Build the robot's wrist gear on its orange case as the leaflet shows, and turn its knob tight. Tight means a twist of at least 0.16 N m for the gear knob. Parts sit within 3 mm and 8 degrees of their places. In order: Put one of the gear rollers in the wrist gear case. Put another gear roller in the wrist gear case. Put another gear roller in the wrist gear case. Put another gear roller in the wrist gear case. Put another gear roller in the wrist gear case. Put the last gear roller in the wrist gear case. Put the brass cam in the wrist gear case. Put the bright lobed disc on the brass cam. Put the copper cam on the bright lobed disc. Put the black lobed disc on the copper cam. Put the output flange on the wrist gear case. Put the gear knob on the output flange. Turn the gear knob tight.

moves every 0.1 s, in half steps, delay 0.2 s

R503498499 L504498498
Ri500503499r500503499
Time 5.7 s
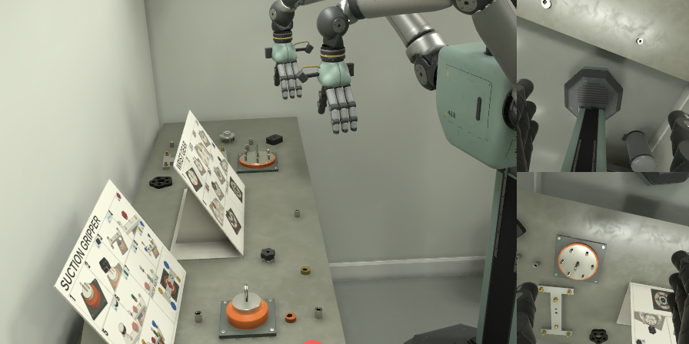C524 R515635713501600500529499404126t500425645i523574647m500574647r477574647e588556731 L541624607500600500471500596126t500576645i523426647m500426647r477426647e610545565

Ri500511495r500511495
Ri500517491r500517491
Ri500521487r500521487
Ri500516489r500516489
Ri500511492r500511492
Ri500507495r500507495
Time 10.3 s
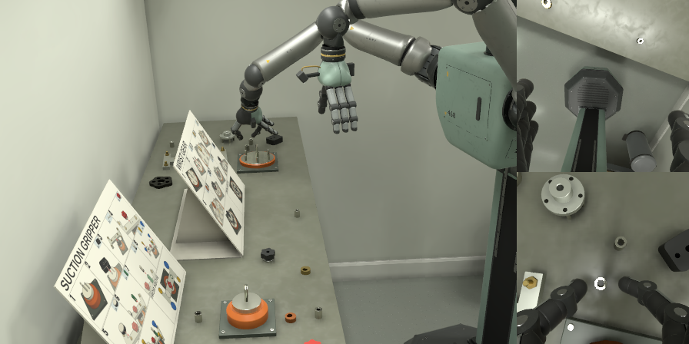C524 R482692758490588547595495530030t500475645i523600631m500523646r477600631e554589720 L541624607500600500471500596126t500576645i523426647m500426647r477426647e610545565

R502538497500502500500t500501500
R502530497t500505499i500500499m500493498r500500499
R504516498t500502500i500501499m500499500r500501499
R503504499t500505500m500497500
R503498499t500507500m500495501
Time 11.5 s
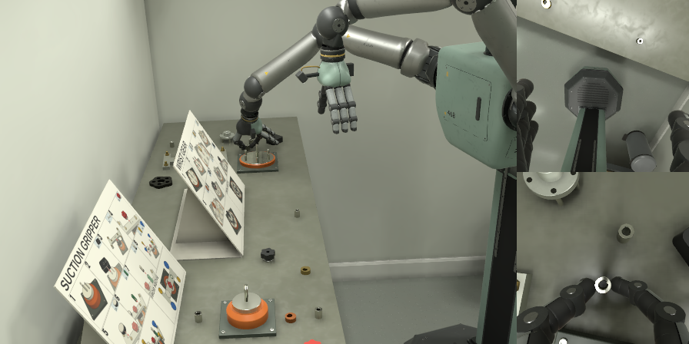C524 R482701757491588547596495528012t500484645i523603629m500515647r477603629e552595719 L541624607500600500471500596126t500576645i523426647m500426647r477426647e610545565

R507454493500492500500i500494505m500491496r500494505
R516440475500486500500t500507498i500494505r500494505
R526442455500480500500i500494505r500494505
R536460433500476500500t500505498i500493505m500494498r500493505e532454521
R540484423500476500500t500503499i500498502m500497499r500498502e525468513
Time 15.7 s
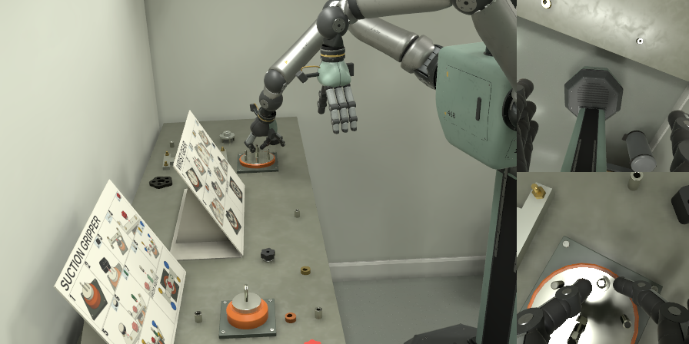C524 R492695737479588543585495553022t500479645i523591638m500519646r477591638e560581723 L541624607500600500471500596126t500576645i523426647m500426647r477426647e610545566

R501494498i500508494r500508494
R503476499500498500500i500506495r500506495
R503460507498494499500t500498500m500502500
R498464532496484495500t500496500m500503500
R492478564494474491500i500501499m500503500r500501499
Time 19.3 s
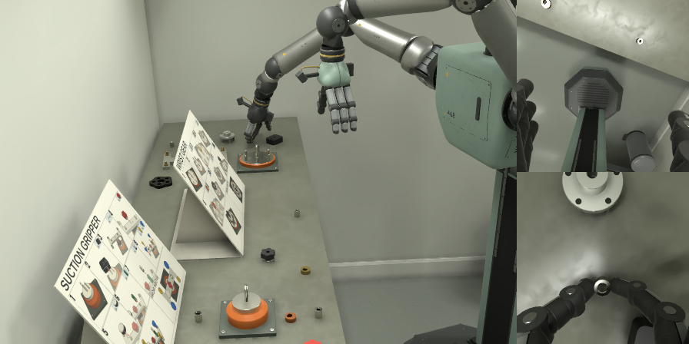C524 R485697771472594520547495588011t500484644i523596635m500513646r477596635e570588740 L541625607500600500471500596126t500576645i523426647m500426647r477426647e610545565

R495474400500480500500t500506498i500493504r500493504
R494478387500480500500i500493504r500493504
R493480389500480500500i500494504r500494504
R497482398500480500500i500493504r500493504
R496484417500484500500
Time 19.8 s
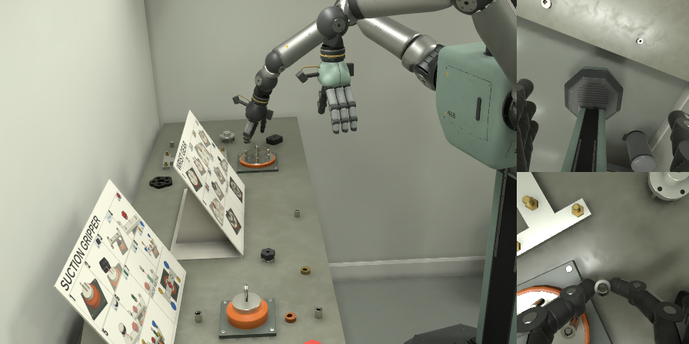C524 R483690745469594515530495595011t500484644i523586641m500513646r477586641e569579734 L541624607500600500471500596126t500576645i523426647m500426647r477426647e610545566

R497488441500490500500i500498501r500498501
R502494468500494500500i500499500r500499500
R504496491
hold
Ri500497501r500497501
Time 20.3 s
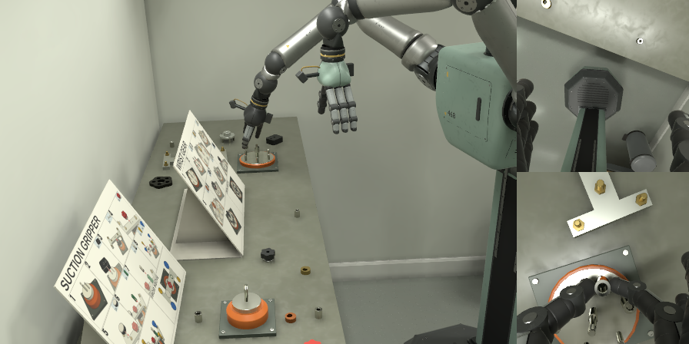C524 R482688732468594513522494597011t500484644i523581644m500513646r477581644e568576730 L541624607500600500471500596126t500576645i523426647m500426647r477426647e610545566

R503498499
R501500498
R502504497
R502506497
R501504498
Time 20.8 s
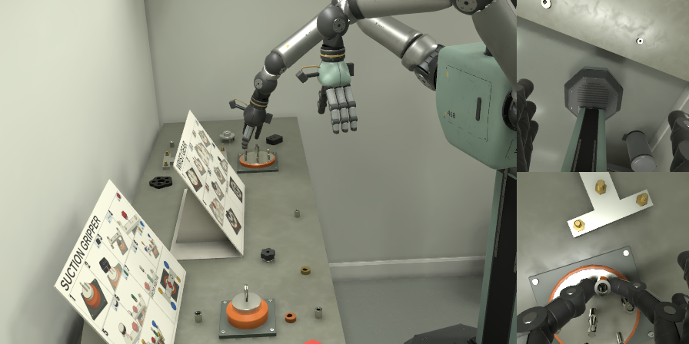C524 R482689732468594512522495597011t500484644i523578645m500513646r477578645e567576730 L541624607500600500471500596126t500576645i523426647m500426647r477426647e610545566

R503502499
hold
hold
R503498499
R503502499
R503506499
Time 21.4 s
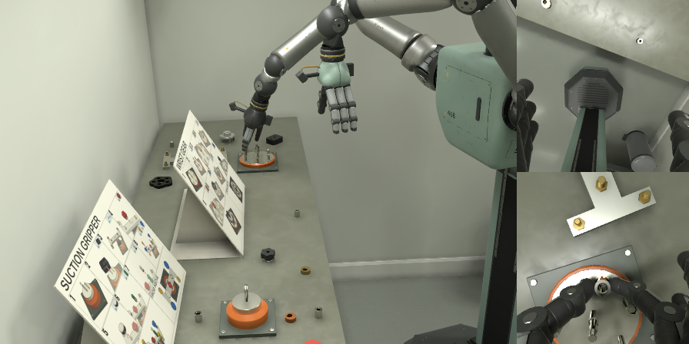C524 R482690732468594512522495597011t500484644i523578645m500513646r477578645e567577730 L541624607500600500471500596126t500576645i523426647m500426647r477426647e610545566

R503508499
R503508499
R501508498
R502506497
R504508498
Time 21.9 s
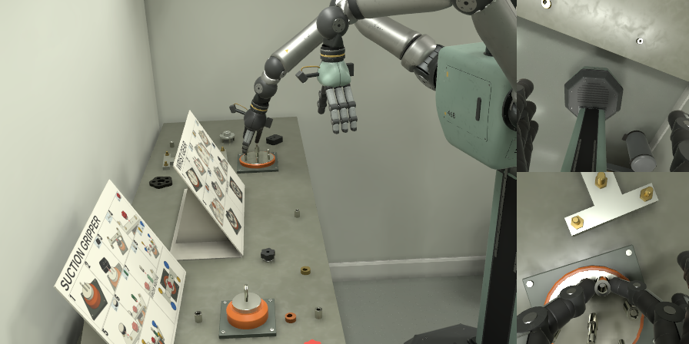C524 R482693732468594512522495597011t500484644i523578645m500513646r477578645e566579730 L541624607500600500471500596126t500576645i523426647m500426647r477426647e610545566

R504508498
hold
R503498499
hold
hold
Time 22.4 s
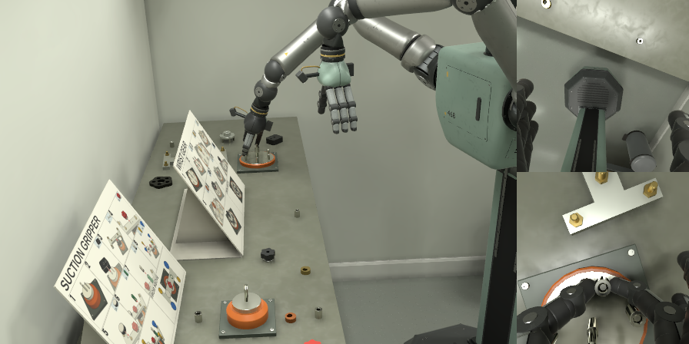C524 R482695732468594512522495597011t500485644i523578645m500513646r477578645e565580730 L541624607500600500471500596126t500576645i523426647m500426647r477426647e610545566

Rt500503499m500495499
R504496498t500501500m500499500
Rt500499500m500501500
Rt500501500m500499500
Rt500500499m500499499
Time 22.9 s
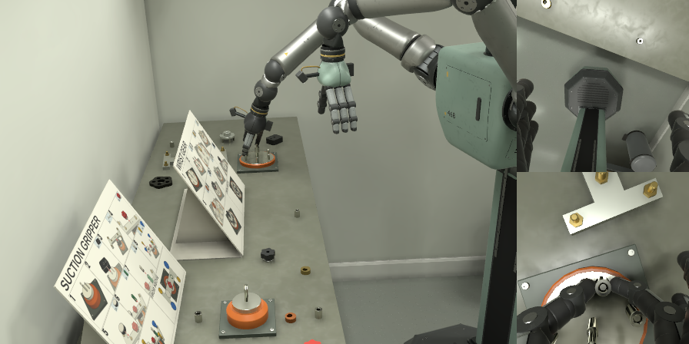C524 R482695732468594512522495597013t500484645i523578645m500515647r477578645e565579730 L541624607500600500471500596126t500576645i523426647m500426647r477426647e610545566

Rt500499499m500500499
Rt500495500m500503499
Rt500495500m500504499
Rt500497500m500503500
R503494499t500499500i500512494r500512494
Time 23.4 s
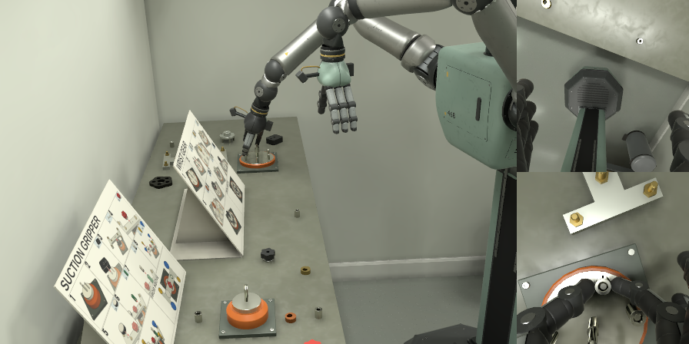C524 R482695732468594512522495597017t500481644i523578645m500516646r477578645e565579730 L541624607500600500471500596126t500576645i523426647m500426647r477426647e610545566

R504476500i500517491m500501501r500517491
R508458505500502500500t500497501i500518488m500503501r500518488
R520456527500504500500t500496500i500511492m500504500r500511492
R534466555500508500500i500507494r500507494
R547478578500510500500t500498500i500507494m500502500r500507494e545500548
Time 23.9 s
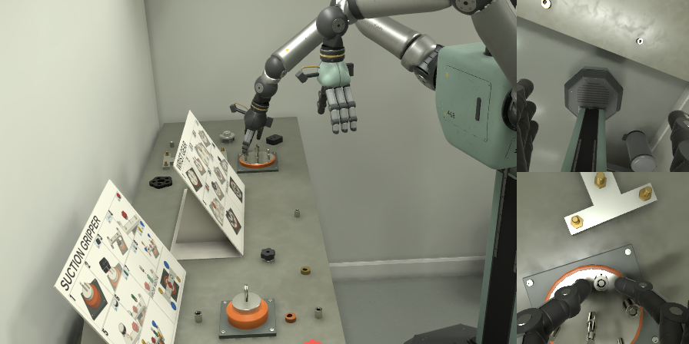C524 R483689733468594513523495597024t500479645i523595635m500520647r477595635e569576732 L541624607500600500471500596126t500576645i523426647m500426647r477426647e610545566

R555488595500512500500i500508493r500508493
R559492600500512500500i500504496r500504496
R559490600500512500500i500504496r500504496
R561490598500512500500
R561490601501512498500
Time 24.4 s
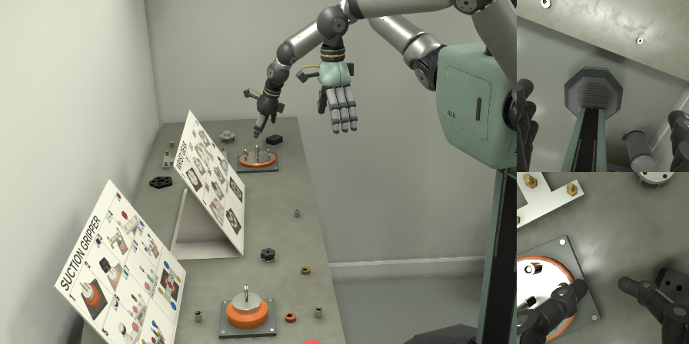C524 R496685757469594515532495595029t500476645i523599632m500523647r477599632e585576745 L541624608500600500471500596126t500576645i523426647m500426647r477426647e610545566

R561490601501512498500
R561492601500512500500
R559492600500512500500
R559490597502512501500
R557490593502512501500
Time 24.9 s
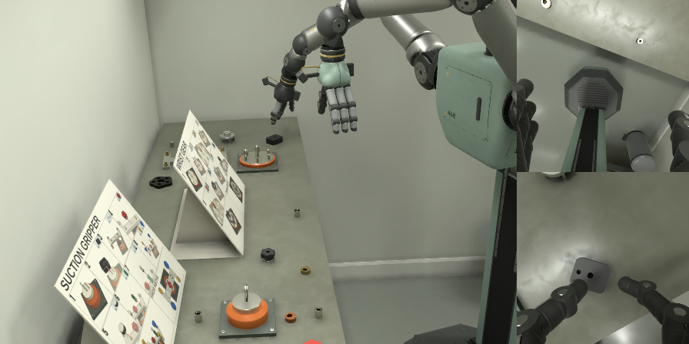C524 R513684784471594518543496590029t500476645i523599632m500523647r477599632e597575752 L541624607500600500471500596126t500576645i523426647m500426647r477426647e610545565

R550490585500510500500
R541492566501508498500
R529494544503506499500
R518496524
hold
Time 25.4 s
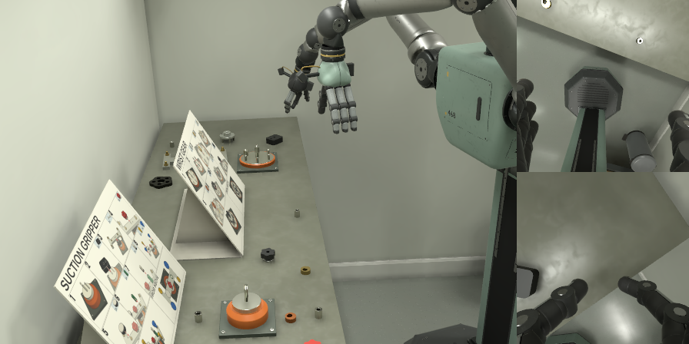C524 R525682807473594521551495586029t500476645i523599632m500523647r477599632e603576754 L541624607500600500471500596126t500576645i523426647m500426647r477426647e610546565

hold
hold
B501500501
R503498499 B505496508
B513490522
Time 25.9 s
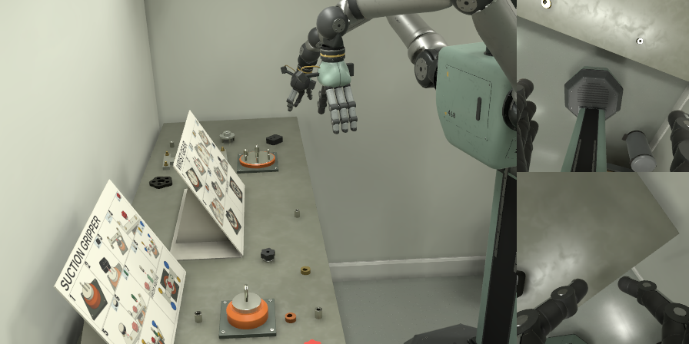C524 R527682809473594522552495586029t500476645i523599632m500523647r477599632e603576754 L541624607500600500471500596126t500576645i523426647m500426647r477426647e610546565

B522483539
B530478551
B537475560
R499498497500500500500 B541472567
B541472568
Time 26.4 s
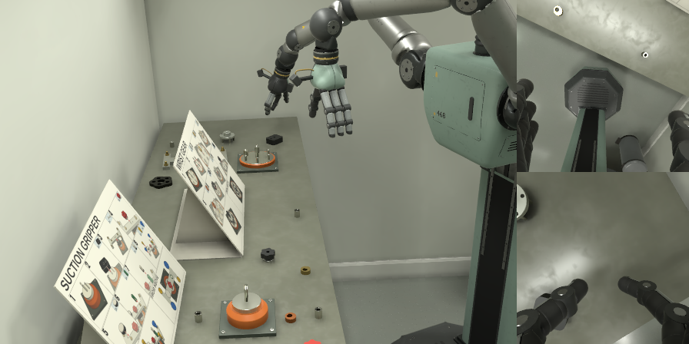C524 R492682794471594518540495592029t500476645i523599632m500523647r477599632e568577749 L532624596500600500459500591126t500576645i523426647m500426647r477426647e604546564

B538473565
B535476559
B529480549
B521485535
B511492520
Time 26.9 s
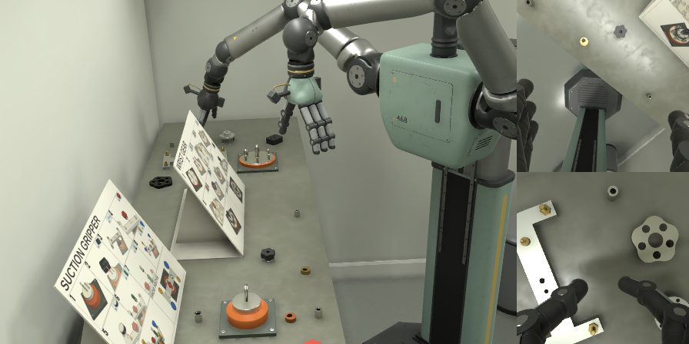C524 R432682755467594510517495598029t500476645i523599632m500523647r477599632e520576730 L519625572500600500438500578126t500576645i523426647m500426647r477426647e599545558

hold
hold
hold
hold
hold
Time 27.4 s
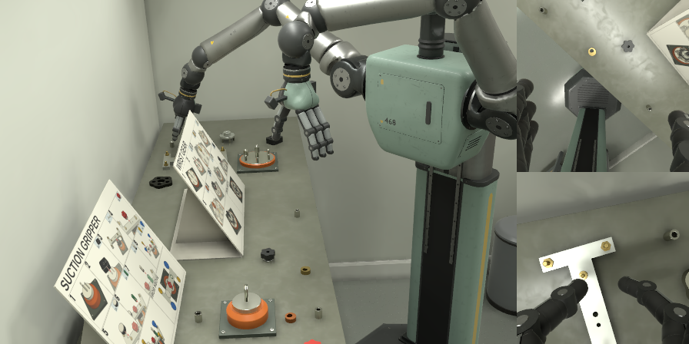C524 R422681745466594509512495599029t500476645i523599632m500523647r477599632e514576727 L518624567499600500434499575126t500576645i523426647m500426647r477426647e598545557

hold
hold
hold
hold
hold
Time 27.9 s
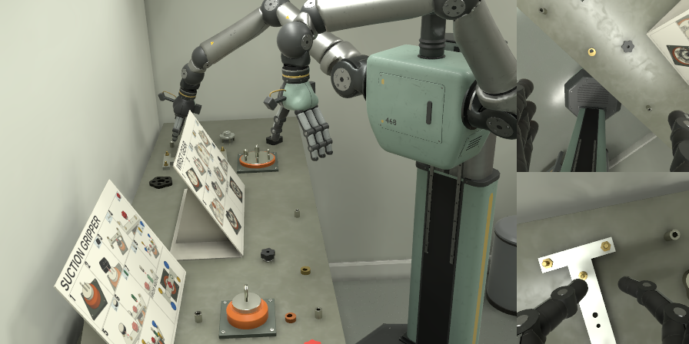C524 R421682745467594509512495599029t500476645i523599632m500523647r477599632e513576727 L517625567500600500434500575126t500576645i523426647m500426647r477426647e598545557

R494506525500502500500
R484516551500506500500
R476524575500508500500
R470528590500510500500
R469526592500510500500
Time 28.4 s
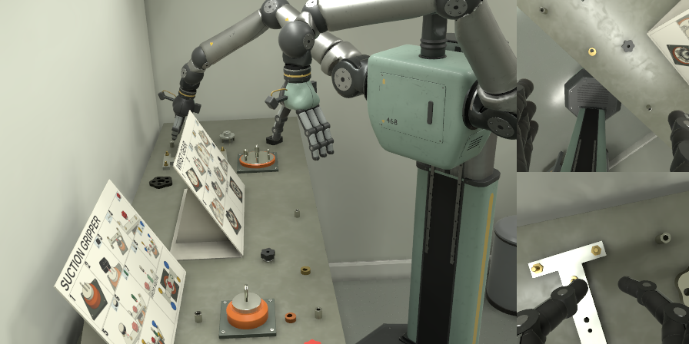C524 R419684750467594509514495599029t500476645i523599632m500523647r477599632e511580727 L517624567500600500434500575126t500576645i523426647m500426647r477426647e597546557

R474522581502508501500
R482516562502506501500
R489510543501506503500
R497504524
hold
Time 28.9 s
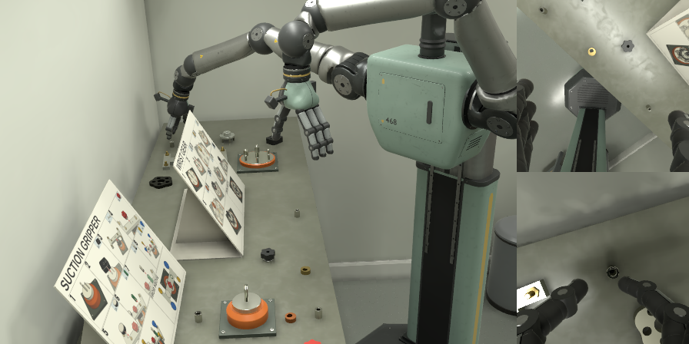C524 R411691774468594511522495598029t500476645i523599632m500523647r477599632e501602726 L517624567500600500434500575126t500576645i523426647m500426647r477426647e598545557

R506496499
hold
R507500497
R507518497
R508536495500502500500t500501500i500504497m500498500r500504497
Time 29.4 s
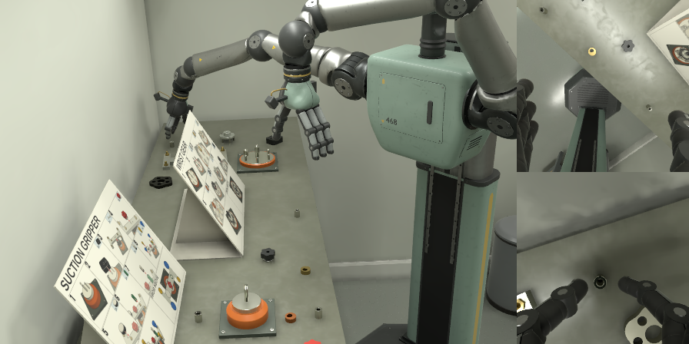C524 R410692776468594512523495597029t500476645i523599632m500523647r477599632e500603726 L517624567500600500434500575126t500576645i523426647m500426647r477426647e598545557

R508538498
R506528499t500504499i500501499m500494498r500501499
R506516499t500501500i500501499m500499500r500501499
R505504496t500503500i500501499m500497500r500501499
R505498496t500506501m500495501
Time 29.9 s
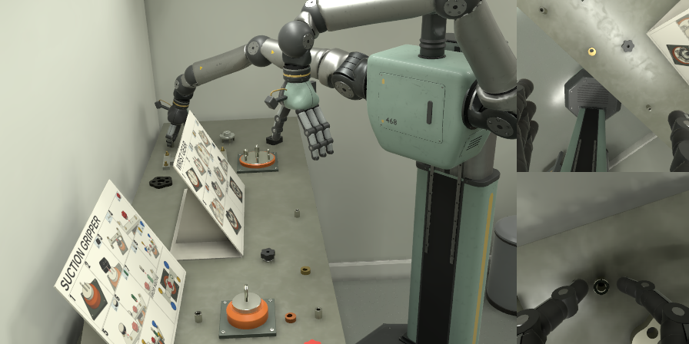C524 R411701776468594512524495597024t500478644i523601630m500519646r477601630e499609725 L517624567500600500434500575126t500576645i523426647m500426647r477426647e598545557

Rt500509501m500496501
Rt500504500m500495500
Rt500505500m500495500
Rt500503499i500499501m500495498r500499501
Rt500506498i500495504m500491497r500495504
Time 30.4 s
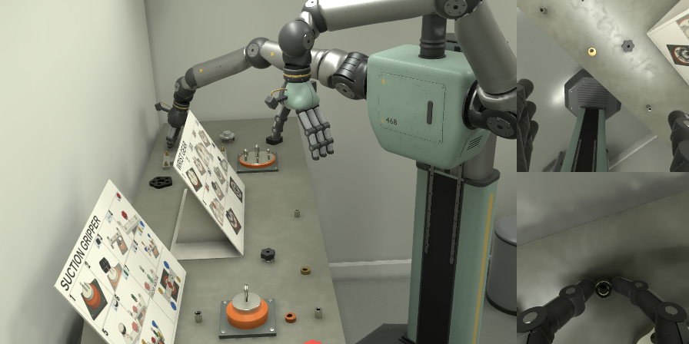C524 R410702776468594512524495597013t500484645i523603629m500515647r477603629e499609725 L517624567500600500434500575126t500576645i523426647m500426647r477426647e598545557

Rt500507497i500494505m500490496r500494505
Rt500508497i500494505m500489496r500494505
R508494498i500494505r500494505
R509494497i500494505r500494505
R509494497500500500500i500493505r500493505
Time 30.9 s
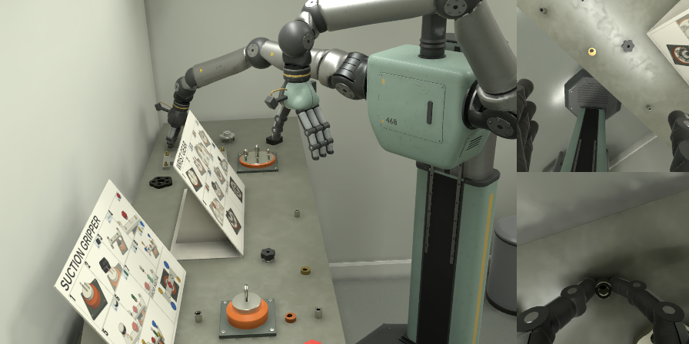C524 R411702776468594512524495597010t500485645i523597634m500514647r477597634e499609725 L517624567500600500434500575126t500576645i523426647m500426647r477426647e598545557

hold
hold
R506496499i500496502r500496502
R507484497i500496502r500496502
R510464495i500495503r500495503
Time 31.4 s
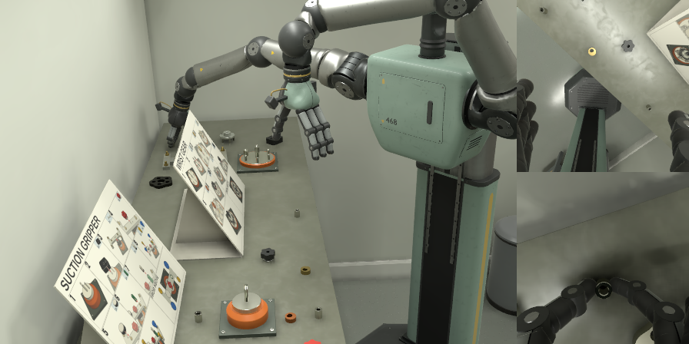C524 R411701775468594512524495597010t500485645i523589640m500514647r477589640e499608725 L517624567500600500434500575126t500576645i523426647m500426647r477426647e598545557

R516458489i500495503r500495503
R528472482500502500500
R536484478
R537488479500502500500
R546490470500502500500
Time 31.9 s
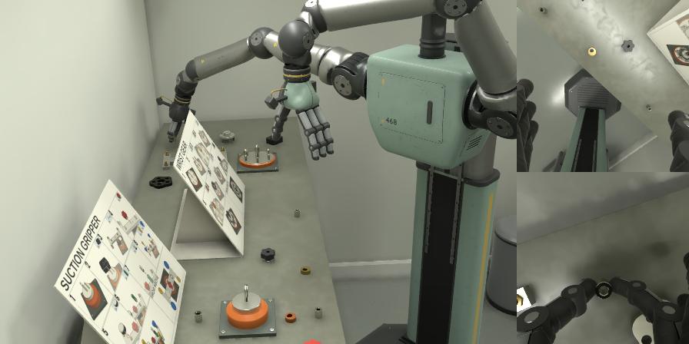C524 R414695772468594513525495597010t500485645i523582644m500514647r477582644e504597729 L517624567500600500434500575126t500576645i523426647m500426647r477426647e598545557

R565490451500504500500
R586488436500504500500
R596488431498504499500
R600490429498504499500
R598492430498506499500
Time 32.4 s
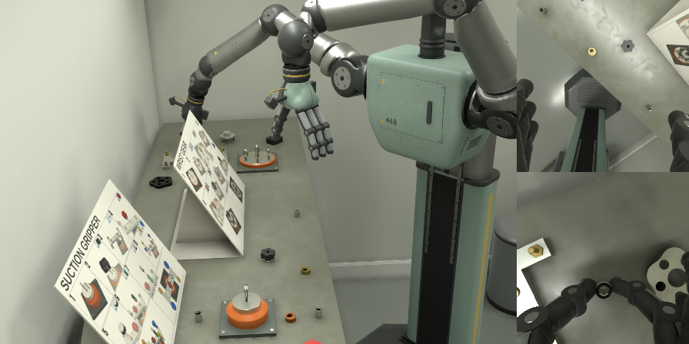C524 R431693760468594514528495596010t500485645i523581644m500514647r477581644e517578731 L517624567500600500434500575126t500576645i523426647m500426647r477426647e598545557

R595492430499506497500e548456502
R595492430499504497500e550464504
R595492430498504499500
R595490430498504499500
R592490431500504500500
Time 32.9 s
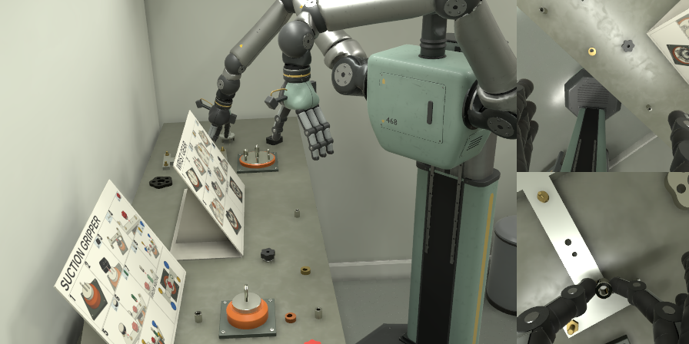C524 R457691741469594516532495595010t500485645i523581644m500514647r477581644e532564731 L517625567500600500434500575126t500576645i523426647m500426647r477426647e597546558

R587492435500504500500
R575494446498504499500
R558494459
R538496474498502499500
R520498487
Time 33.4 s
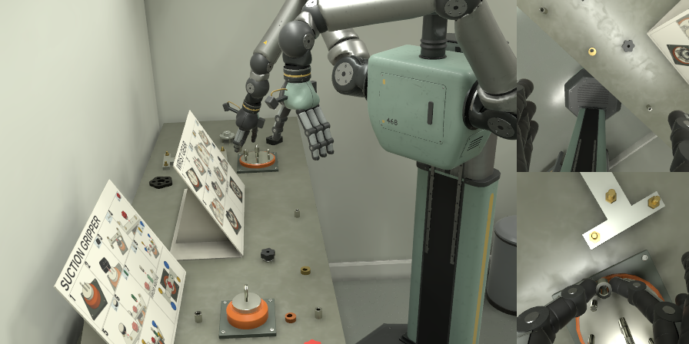C524 R479689723469594517536495593010t500485645i523581644m500514647r477581644e540557728 L517624567500600500434500575126t500576645i523426647m500426647r477426647e597546558

hold
hold
hold
hold
R502498501
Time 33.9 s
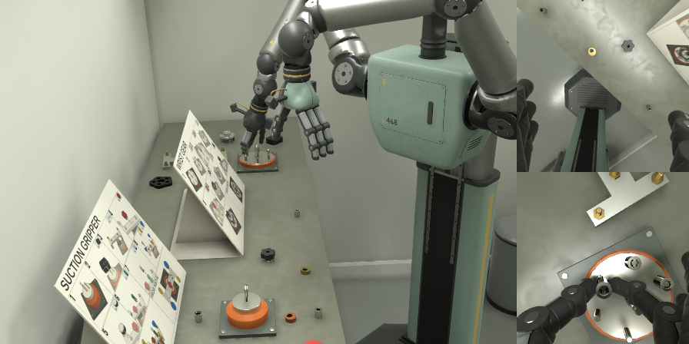C524 R482688721470594516537495593010t500485645i523581644m500514647r477581644e541556727 L517624567500600500434500575126t500576645i523426647m500426647r477426647e597546558

R499498502
R499500502
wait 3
R501496498
R497496493
R497496493
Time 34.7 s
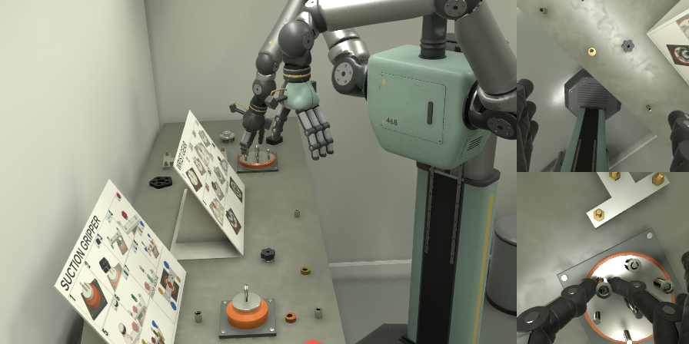C524 R482689721470594516537495593010t500485645i523581644m500514647r477581644e540556727 L517624567500600500434500575126t500576645i523426647m500426647r477426647e597546558

hold
hold
R502498501502500501500
R502500501
R504502500
